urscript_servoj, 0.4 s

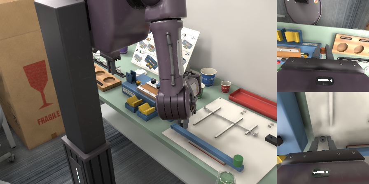R joints -15 20 -27 97 -33 -71 -113, 285 -128 15, 0 0 -100, -6 -100 0, 31. L joints 49 79 -96 125 -53 -31 123, 249 295 141, 0 0 -100, 5 100 0, 17. Torso joints 947. Base. Camera -478 -742 779, 56 65 -52, 73 -68 -6
servoj([-0.2625, 0.3458, -0.4680, 1.6907, -0.5818, -1.2449, -1.9753]) # right
rq_move(184) # right
servoj([0.8556, 1.3828, -1.6722, 2.1813, -0.9239, -0.5335, 2.1383]) # left
rq_move(216) # left
set_torso([0.947])
set_base([0.000, 0.000, 0.0000])

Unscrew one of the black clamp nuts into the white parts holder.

servoj([-0.1237, 0.4563, -0.6126, 1.6592, -0.8124, -1.1637, -1.6150]) # right
servoj([0.8547, 1.3824, -1.6730, 2.1799, -0.9217, -0.5338, 2.1367]) # left
rq_move(255) # left
